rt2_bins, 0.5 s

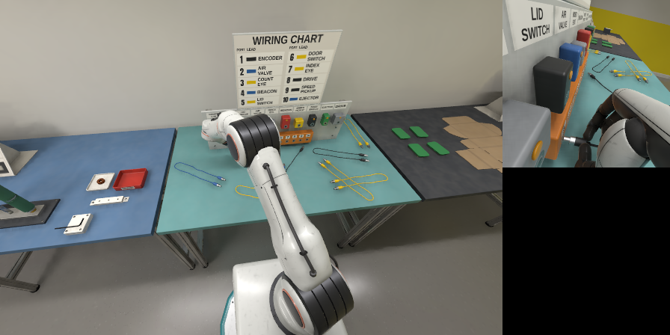R 756 71 886, 37 -7 -93, -17 -99 0, 0, tips 25 51 154, 26 79 157, 10 64 89, -15 61 79, -31 59 72. Base. Head -8 49. Camera 20 147 1594, 65 -9 -75, -14 -99 0

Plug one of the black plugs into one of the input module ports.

0 130 128 128 128 128 128 254 128 128 128 128 128 128 128 128 128 128 128 128 128 128 128 128 128 128 128 128
